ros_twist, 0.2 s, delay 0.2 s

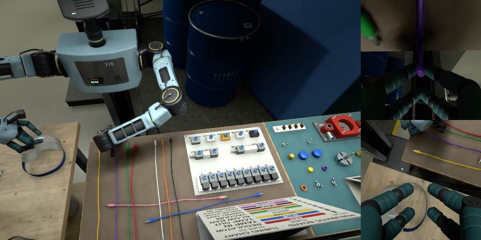R 414 -228 1127, -14 35 -93, 95 33 -2, 17, tips 19 -17 131, 19 17 131, -19 16 131, -19 -16 131. L 278 1 904, -65 2 -76, -4 -100 1, 5, tips 19 10 130, 19 -11 131, -19 -5 130, -19 5 129. Base. Camera 856 201 1786, -56 11 -82, 16 99 3

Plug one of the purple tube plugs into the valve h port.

right_twist: {linear: {x: -0.031, y: 0.116, z: -0.091}, angular: {x: -0.38, y: -0.05, z: -0.65}}
right_gripper: {position: 0.017}
right_thumb: {thumb_x: 0.000, thumb_y: 0.000, thumb_z: 0.000}
right_index: {index_x: 0.000, index_y: 0.000, index_z: 0.000}
right_middle: {middle_x: 0.000, middle_y: 0.000, middle_z: 0.000}
right_ring: {ring_x: 0.000, ring_y: 0.000, ring_z: 0.000}
left_twist: {linear: {x: 0.065, y: -0.012, z: 0.207}, angular: {x: -0.05, y: -0.44, z: -0.08}}
left_gripper: {position: 0.000}
left_thumb: {thumb_x: 0.000, thumb_y: 0.000, thumb_z: 0.000}
left_index: {index_x: 0.000, index_y: 0.000, index_z: 0.000}
left_middle: {middle_x: 0.000, middle_y: 0.000, middle_z: 0.000}
left_ring: {ring_x: 0.000, ring_y: 0.000, ring_z: 0.000}
cmd_vel: {linear: {x: 0.000, y: 0.000}, angular: {z: 0.00}}
